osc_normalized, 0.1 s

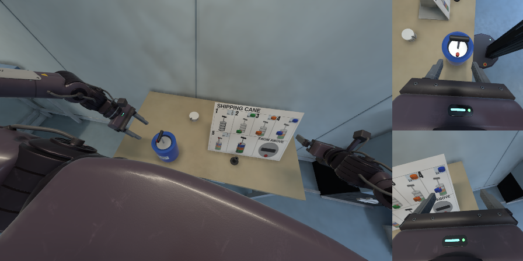R 513 -338 265, 77 0 -64, 0 -100 0, 110. L 308 369 242, 10 -56 -82, -98 -17 0, 70. Base. Camera 116 26 750, 47 19 -86, 37 -93 0

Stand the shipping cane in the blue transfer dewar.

[0.000, 0.000, 0.000, 0.000, 0.000, 0.000, -1.00, -0.012, 0.061, 0.043, 0.000, 0.000, 0.000, -0.28, 0.000, 0.000, 0.000]
